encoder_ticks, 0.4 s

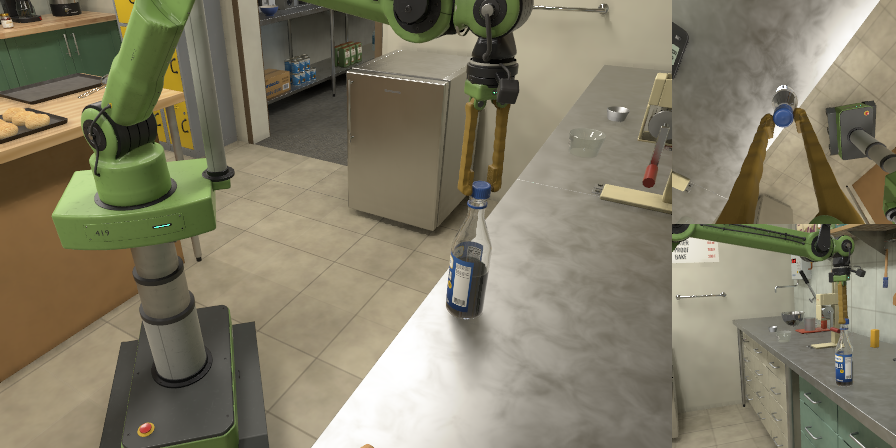R joints -47 39 99 -2 88 -134, 653 636 252, 3 1 -100, 2 -100 0, 30. Torso joints 255. Camera 1308 272 601, -85 17 -50, 21 98 -2
1513,2490,3178,2026,3047,520,30,255

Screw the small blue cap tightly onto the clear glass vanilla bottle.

1513,2490,3178,2027,3047,521,1,255
